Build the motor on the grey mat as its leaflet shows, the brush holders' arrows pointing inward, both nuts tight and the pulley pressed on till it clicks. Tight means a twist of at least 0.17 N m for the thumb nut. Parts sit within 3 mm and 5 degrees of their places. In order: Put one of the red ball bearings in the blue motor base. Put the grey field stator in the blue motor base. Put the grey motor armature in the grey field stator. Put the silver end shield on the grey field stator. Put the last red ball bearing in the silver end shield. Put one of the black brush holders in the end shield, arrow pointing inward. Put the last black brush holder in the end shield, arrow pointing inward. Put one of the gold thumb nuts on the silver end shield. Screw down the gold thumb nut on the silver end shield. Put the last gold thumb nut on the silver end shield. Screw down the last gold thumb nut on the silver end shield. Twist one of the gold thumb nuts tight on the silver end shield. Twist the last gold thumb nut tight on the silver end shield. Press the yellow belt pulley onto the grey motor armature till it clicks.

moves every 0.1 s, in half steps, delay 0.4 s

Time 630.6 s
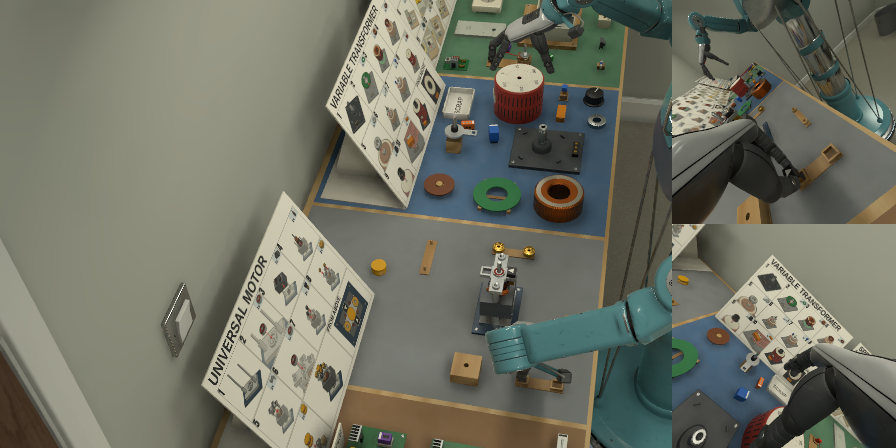C546 R567806652500600500403500526096t515488623i521606624m504606625e653793659 L548844489500600500476500403004t515467624i515440626m507456569e601764464

L480420572502502501500
L478424580
L478432586i502513496m500499499
L476440592
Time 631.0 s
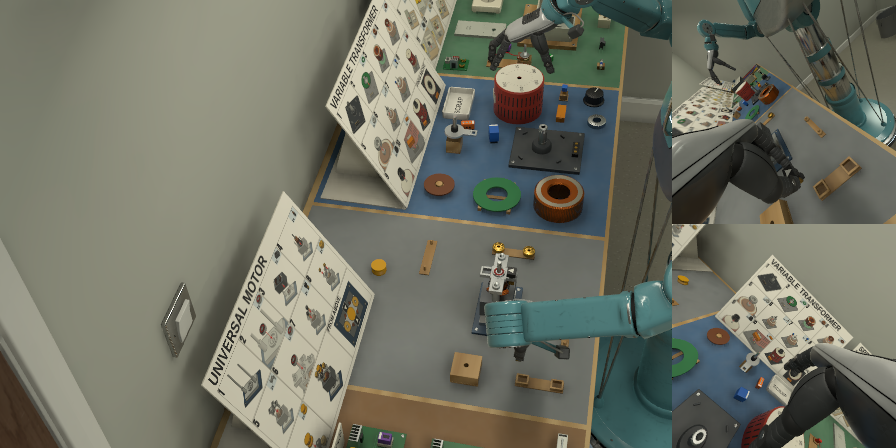C546 R567806652500600500403500526096t515488623i521606624m504606625e653793659 L547832494500600499476499403004t515467624i516440625m507456566e602759460

L472462595
L473492593
L481518574
L490536541500502500500
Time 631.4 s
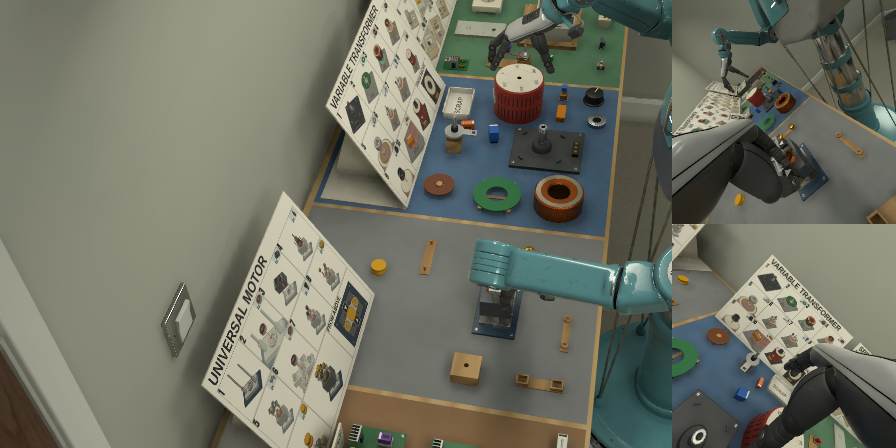C546 R567806652500600500403500526096t515488623i521606624m504606625e653793659 L542816510500600500476500403004t515467624i516440625m507456564e597756461

L496536516
L498520504
hold
hold
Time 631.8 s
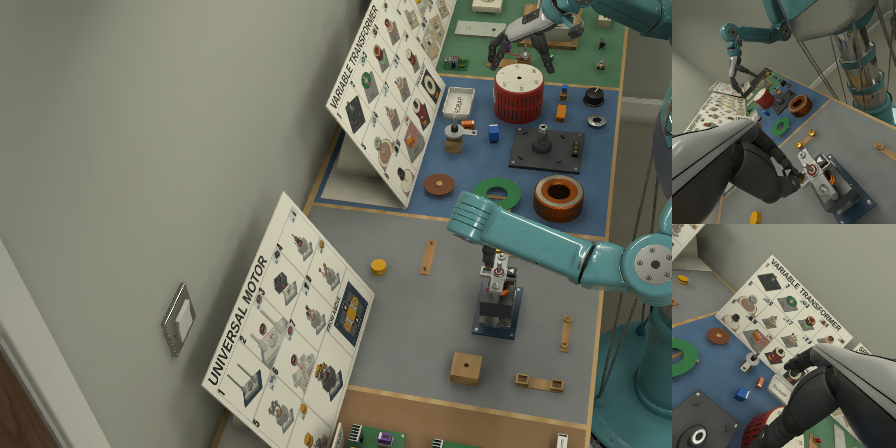C546 R567806652500600500403500526096t515488623i521606624m504606625e653793659 L537812529500600500475500403005t515467624i515440625m507455563e588762471

hold
hold
L500504500502502496500
L499508502500502494500
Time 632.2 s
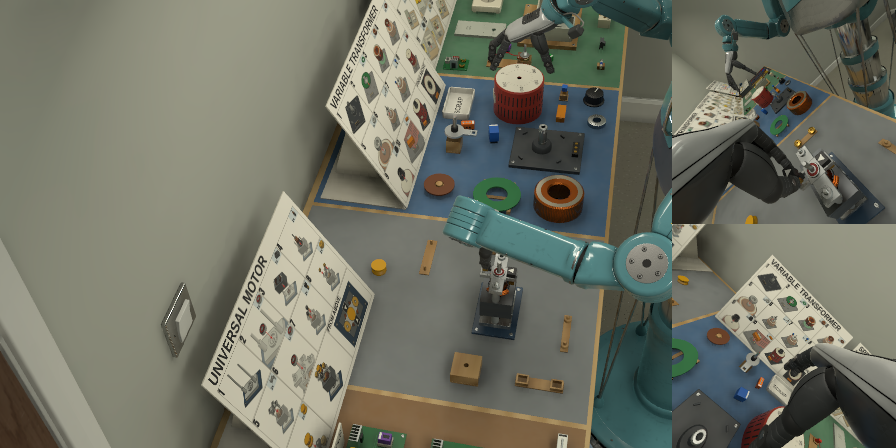C546 R567806652500600500403500526096t515488623i521606624m504606625e653793659 L536817531500600500475500403005t515467624i515440625m507455563e588764474

L498508504500502496500
hold
hold
hold
hold
